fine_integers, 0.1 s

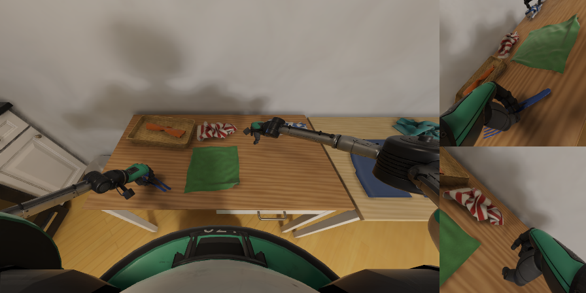R 584 -178 923, 6 1 -100, 99 14 7, 26, tips 15 18 124, 15 75 126, 7 44 74, -10 40 66, -22 39 60. L 367 323 872, 3 -2 -100, -88 47 -4, 2, tips 15 -35 125, 24 -53 125, 5 -52 126, -10 -43 56, -22 -42 51. Base. Head 0 52. Camera 76 0 1502, 62 0 -79, 0 -100 0
58356,-17806,92330,20276,23412,751,2631,1531,1818,12412,1529,7536,12561,656,4361,7411,-1019,3982,6621,-2162,3924,5997,36668,32328,87241,-16110,26754,-518,231,1507,-3495,12480,2377,-5275,12490,536,-5178,12563,-1012,-4307,5588,-2205,-4187,5074,0,0,0,-11,9063

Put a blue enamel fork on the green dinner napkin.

58370,-17814,92296,20276,23413,753,2623,1534,1829,12420,1548,7546,12488,658,4329,7349,-1020,3981,6629,-2139,3917,5927,37379,29734,87608,-16687,26391,-511,0,1613,-5103,11950,2231,-4639,12226,551,-4433,12195,-1042,-4247,5613,-2168,-4188,5065,1,2,0,4,9052
